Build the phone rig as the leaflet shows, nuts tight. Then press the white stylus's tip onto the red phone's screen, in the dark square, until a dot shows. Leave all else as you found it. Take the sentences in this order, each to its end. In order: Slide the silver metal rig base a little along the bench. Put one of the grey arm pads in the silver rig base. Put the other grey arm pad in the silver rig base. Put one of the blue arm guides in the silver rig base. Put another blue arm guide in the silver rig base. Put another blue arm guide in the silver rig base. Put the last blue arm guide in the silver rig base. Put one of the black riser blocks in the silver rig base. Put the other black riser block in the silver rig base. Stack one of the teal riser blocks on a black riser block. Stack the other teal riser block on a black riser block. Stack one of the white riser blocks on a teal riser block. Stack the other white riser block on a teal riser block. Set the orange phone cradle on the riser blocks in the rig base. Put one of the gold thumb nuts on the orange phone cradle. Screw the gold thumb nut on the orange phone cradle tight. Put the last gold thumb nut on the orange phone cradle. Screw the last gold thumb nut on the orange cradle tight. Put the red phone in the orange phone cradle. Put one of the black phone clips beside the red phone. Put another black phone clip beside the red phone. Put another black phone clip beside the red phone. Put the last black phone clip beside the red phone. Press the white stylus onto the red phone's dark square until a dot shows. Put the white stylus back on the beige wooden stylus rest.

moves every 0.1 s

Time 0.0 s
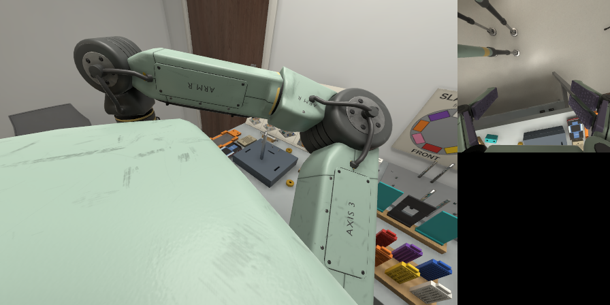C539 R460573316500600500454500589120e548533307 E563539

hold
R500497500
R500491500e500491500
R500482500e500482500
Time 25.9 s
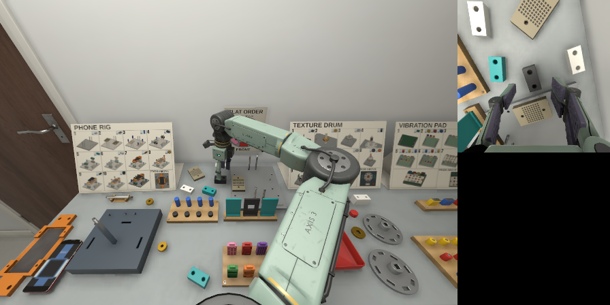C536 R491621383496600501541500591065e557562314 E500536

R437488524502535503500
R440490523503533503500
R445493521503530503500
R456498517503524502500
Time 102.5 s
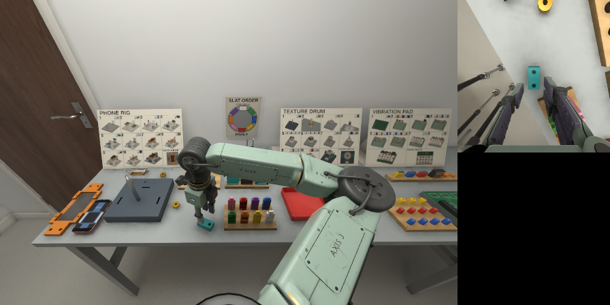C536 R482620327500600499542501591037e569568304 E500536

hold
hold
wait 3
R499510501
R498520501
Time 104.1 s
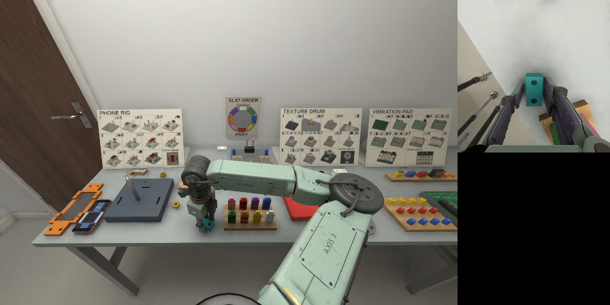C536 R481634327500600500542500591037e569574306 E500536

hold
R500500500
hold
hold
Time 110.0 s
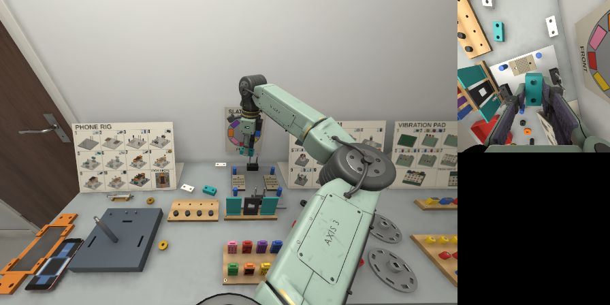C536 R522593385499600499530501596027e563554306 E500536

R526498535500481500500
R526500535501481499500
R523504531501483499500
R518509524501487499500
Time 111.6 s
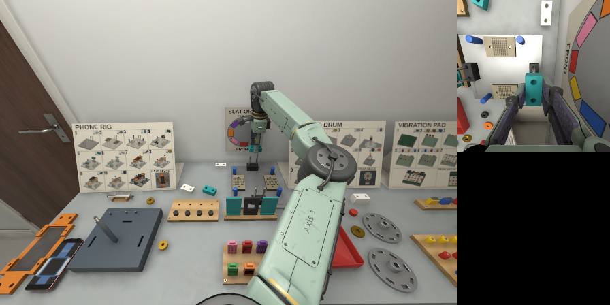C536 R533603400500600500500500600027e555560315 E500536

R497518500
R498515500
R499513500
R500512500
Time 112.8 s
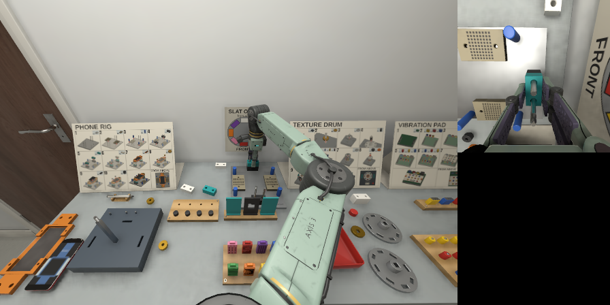C536 R532623400500600500500500600027e559571315 E500536

hold
R500502500500500500514
R500502500500500500509
hold
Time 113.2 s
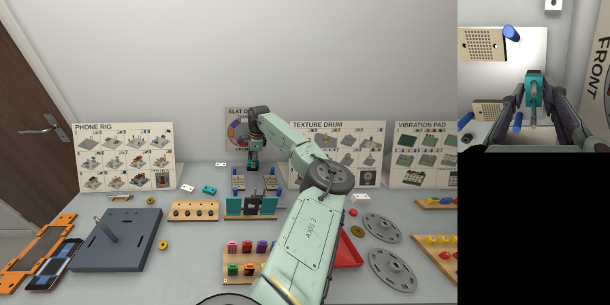C536 R532624400500600500500500600036e559571314 E500536

hold
hold
hold
R500490500
R500479500
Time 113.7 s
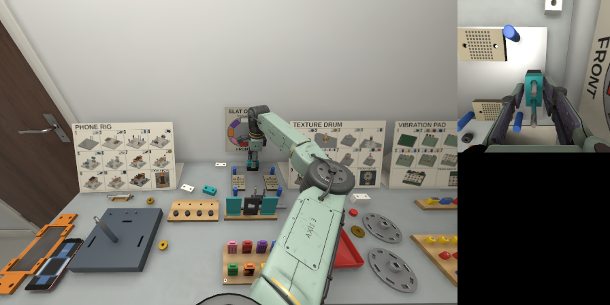C536 R532623400500600500500500600036e559570314 E500536

R500467500
R497462498500501500500
R486465491500503500500
R473472483500506500500
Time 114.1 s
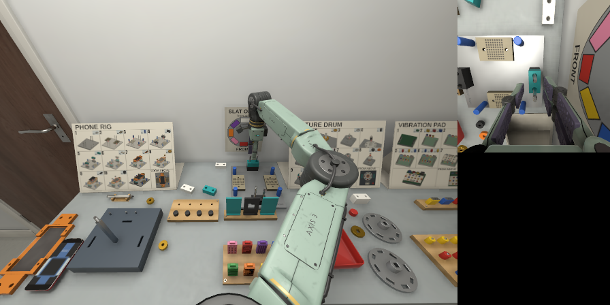C536 R530609399500600500502500600036e557563314 E500536

R462488474500509500500
R456501470500510500500
R453510468499511500500
R451511467499511501500
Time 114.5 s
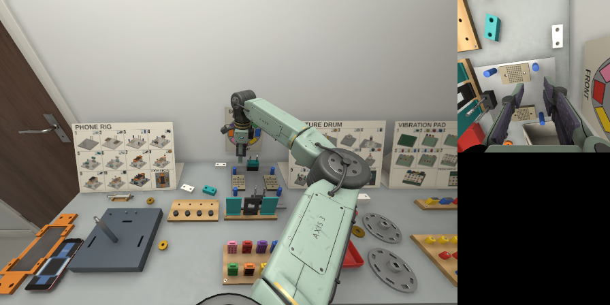C536 R513607388501600501516499599036e560561311 E500536

R452510468499511501500
R453510468500511501500
R452510469499510501500
R454510470499510501500
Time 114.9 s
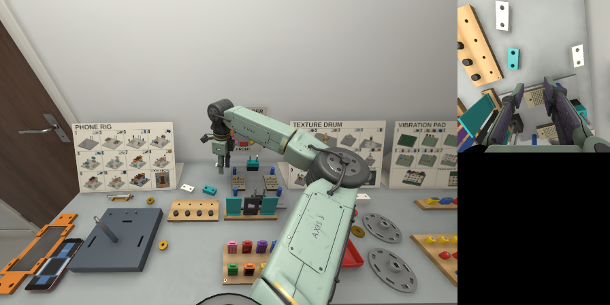C536 R493611375500600501531499595036e559561312 E500536

R461512475499508500500
R473515482500506500500
R485517490
R495516496
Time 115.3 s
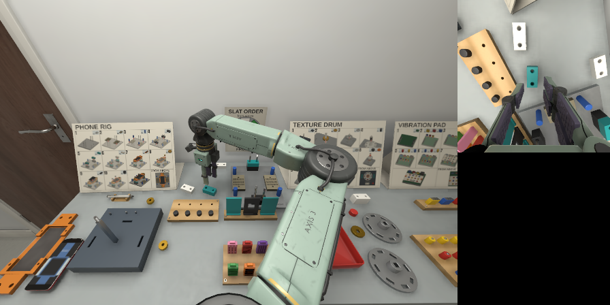C536 R481617367501600501539499592036e555561315 E500536

R499511499
hold
hold
hold
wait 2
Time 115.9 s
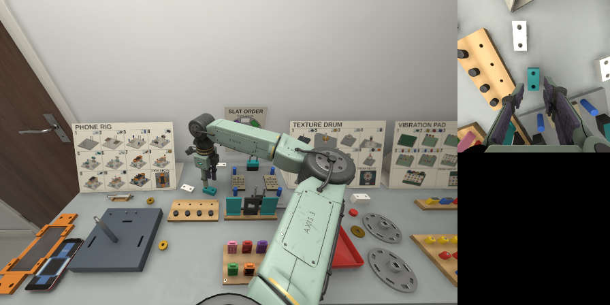C536 R481619366500600500539500592036e556562315 E500536

hold
R500510500500501500500e502509501
R500521500
R500528499
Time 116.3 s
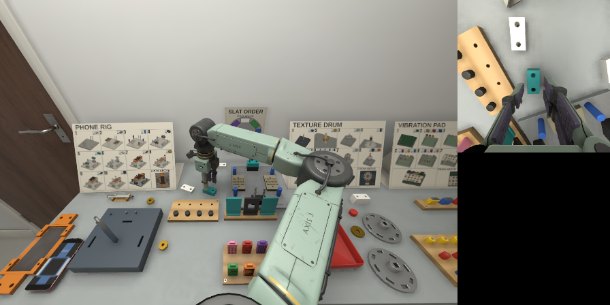C536 R481625366500600500540500592036e556566316 E500536

R500526499
R500523500
R500518500
R500510500
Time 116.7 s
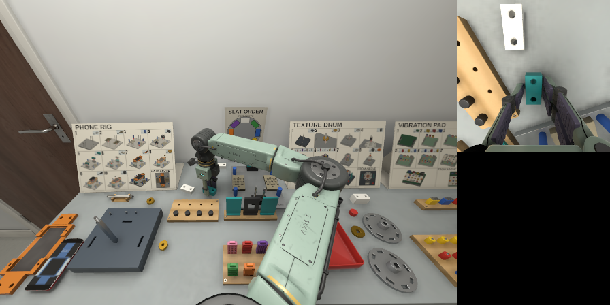C536 R481634366500600500540500592036e556570316 E500536

R500503500
hold
hold
R500500500500500500482
hold
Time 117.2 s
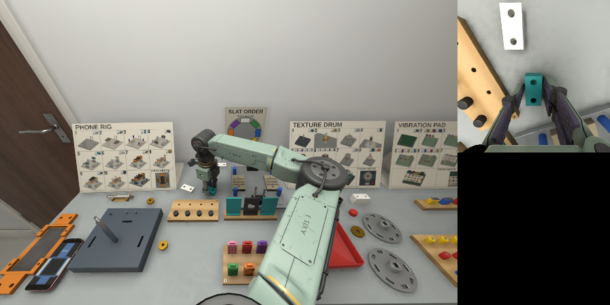C536 R481634366500600500540500592035e557570316 E500536

hold
hold
hold
hold
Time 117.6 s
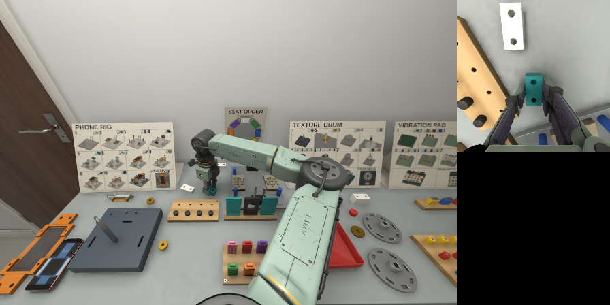C536 R481634366500600500540500592027e557570316 E500536

hold
hold
hold
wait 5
R502495499
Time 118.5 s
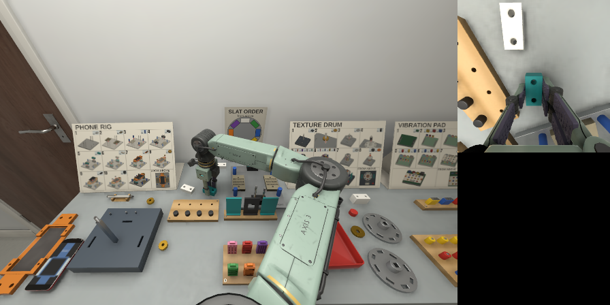C536 R481634366500600500540500592027e557570316 E500536

R505485498500499500500
R514475496500497500500
R527468492500494500500
R539466489499492500500
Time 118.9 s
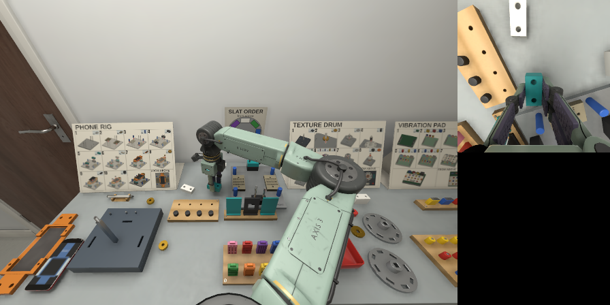C536 R489623364500600501534499594027e561566312 E500536

R544466487499491500500
R546468486499490500500
R546469486500490500500
R547469486499490500500
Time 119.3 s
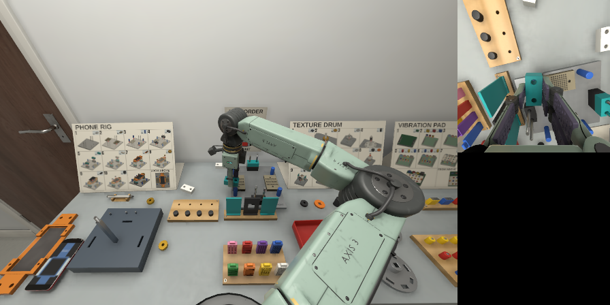C536 R507610358499600501521499598027e572562298 E500536

R546469486499489499500
R546470487499489499500e516485466
R546471487500490499500e514480463
R542476488500491500500e511486468
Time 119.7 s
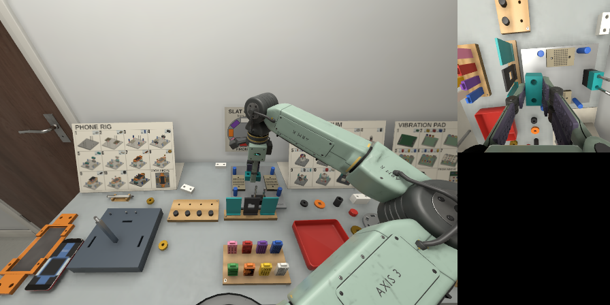C536 R526598353500600501507499600027e579556284 E500536

R534484491499493500500
R523496494499495500500
R511507497
R502511500
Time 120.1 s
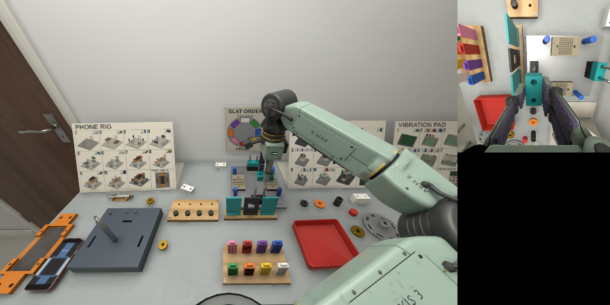C536 R534597350499600500501500600027e583556277 E500536

R499507501
hold
hold
hold
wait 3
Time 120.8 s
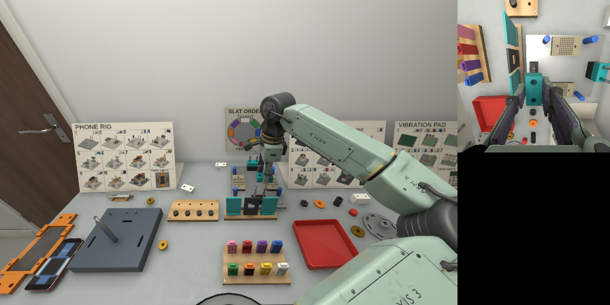C536 R534598350500600500501500600027e583557277 E500536

R498508500
R495516500
R495520500
R497519500
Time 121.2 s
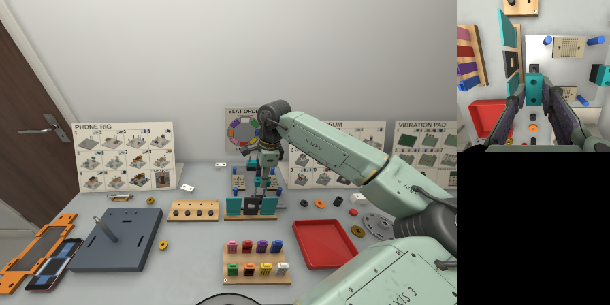C536 R532604350500600500501500600027e583559278 E500536

R499515499
R499512499
R500511500
R500513500
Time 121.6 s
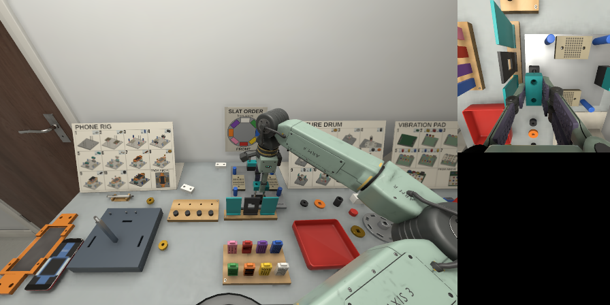C536 R532610350500600500501500600027e584562278 E500536

R500518500
R500524500
R500526500
R500524500
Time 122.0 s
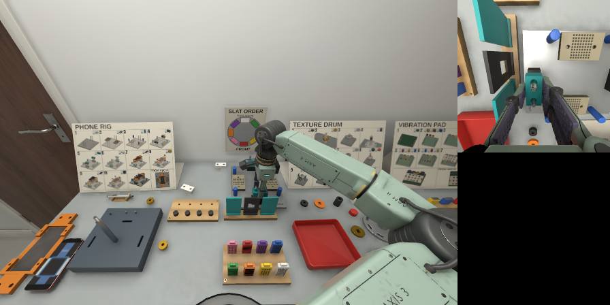C536 R532618350500600500501500600027e585566277 E500536

R500518500
R500513500
hold
hold
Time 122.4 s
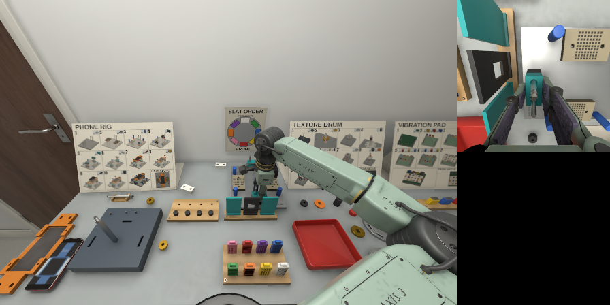C536 R532623350500600500501500600027e585569278 E500536

R500502500500500500500
hold
R500502499500500500515
R500502500500500500509
hold
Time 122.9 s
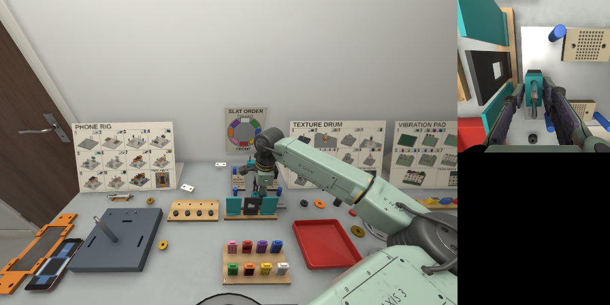C536 R532624350500600500501500600036e585569277 E500536

hold
hold
hold
R500490500
R500480500
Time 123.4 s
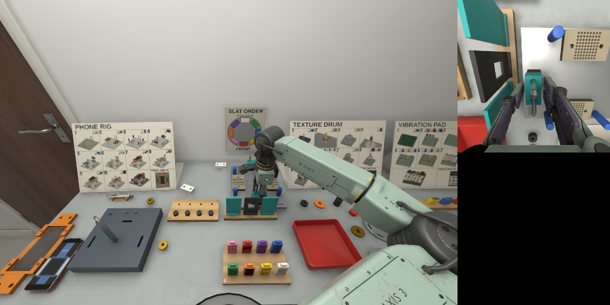C536 R532623350500600500501500600036e585568277 E500536

R500470500
R499464502499498500529
R493456509499493499500
R486454519500485498500
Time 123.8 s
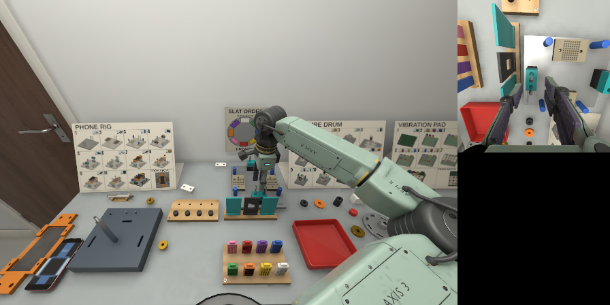C536 R530605353501600500494500600044e583561279 E500536

R477468533501475497500
R470487543501467495500
R465504550502462495500
R464513551503461495500
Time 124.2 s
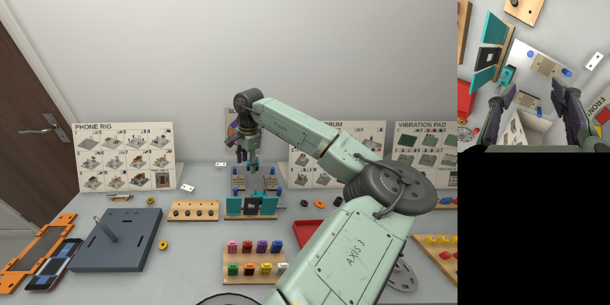C536 R518601370506600503450500586065e572557297 E500536

R465518550504460496500
R465519549505461496500
R465519550505461497500
R464519550506461497500
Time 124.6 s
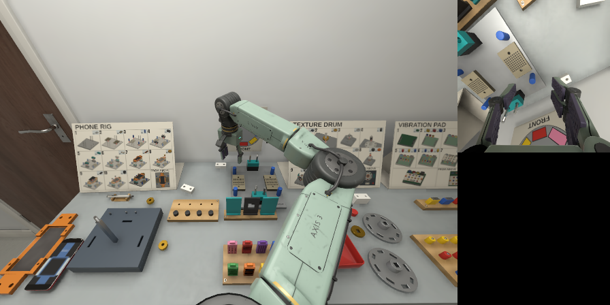C536 R504607390506599511412500547065e558562313 E500536

R466519548506463498500
R470518543506467499500
R477518533505475499500
R484519524504482499500
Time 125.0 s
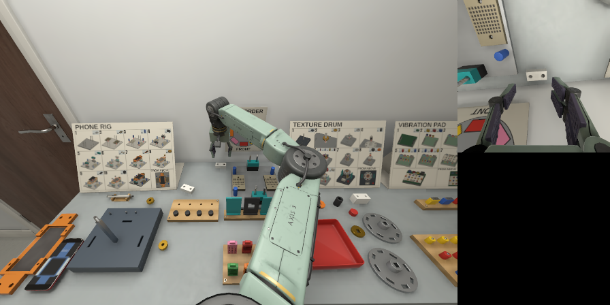C536 R493614406502598519400500508065e546567322 E500536

R492519513503490500500
R498517505
R501510500
hold
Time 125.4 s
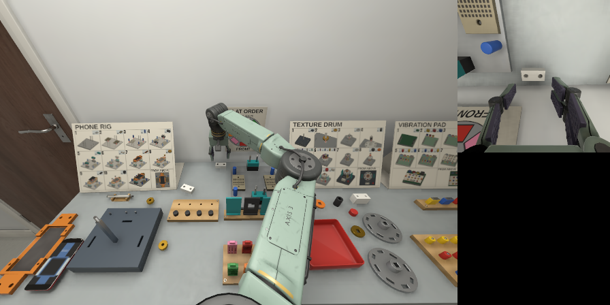C536 R491620408500598521400500502065e545570324 E500536

R500501500
hold
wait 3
R500510500
R501519500
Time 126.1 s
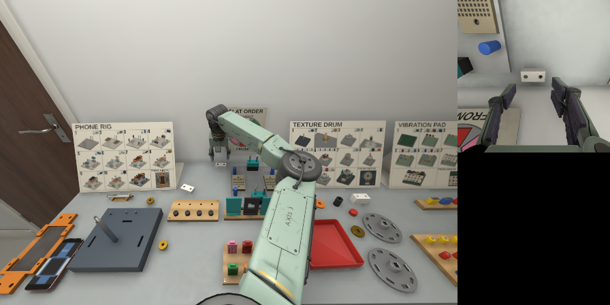C536 R491622408500598521400500502065e546571324 E500536

R501526500
R501525500
R500523500
R501517500
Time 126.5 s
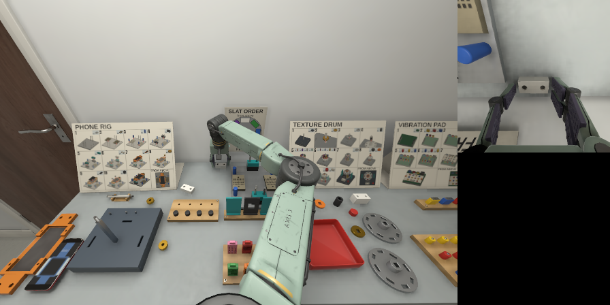C536 R492631408500598521400500502065e546576324 E500536

R501510500
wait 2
R500500500
R500500500500501500481
hold
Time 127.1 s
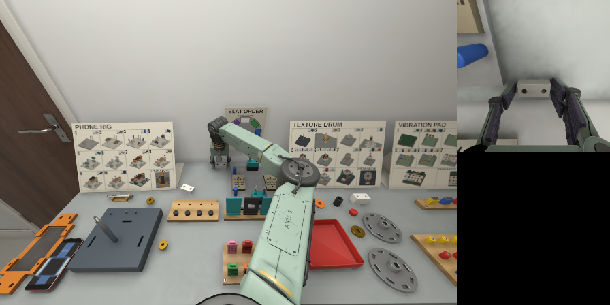C536 R492634408500598521400500502065e547577324 E500536

hold
hold
hold
hold
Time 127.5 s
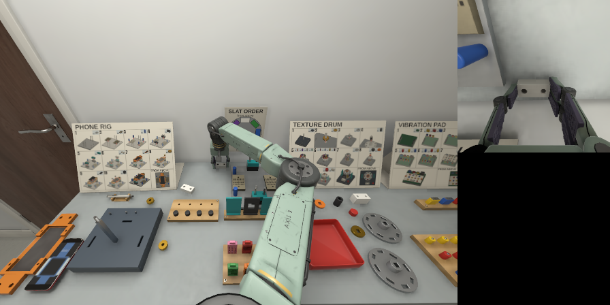C536 R492634408500598521400500503055e547577324 E500536

hold
hold
hold
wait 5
R500498500
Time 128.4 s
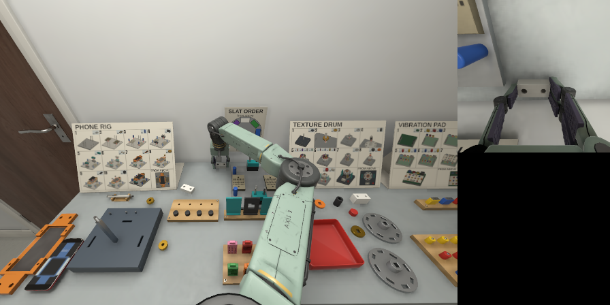C536 R492634408500598521400500503055e547577324 E500536

R503489500
R508478499
R519468497
R530463495499499500500
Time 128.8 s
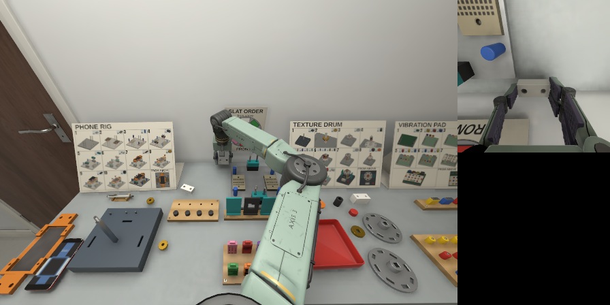C536 R495626408501598521400500503055e549573322 E500536

R538461494
R541462493
R541464494500500500500
R542463494
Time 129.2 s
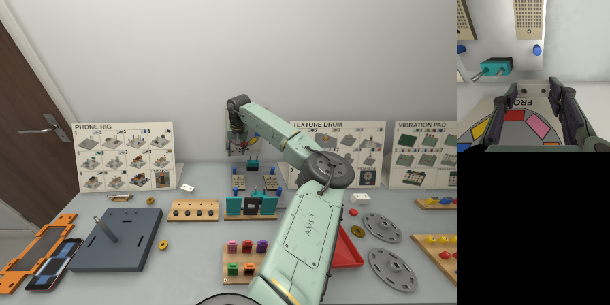C536 R514609405500598521400500501055e557566315 E500536

R544463494
R541466493500499500500e513489486
R536474495
R529484496
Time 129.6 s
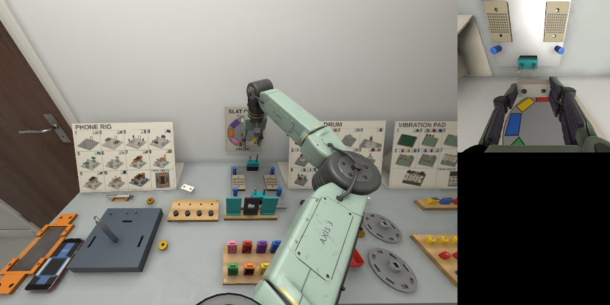C536 R530596402499598521400499501055e562561309 E500536

R517499498
R505510499
R500511500
hold
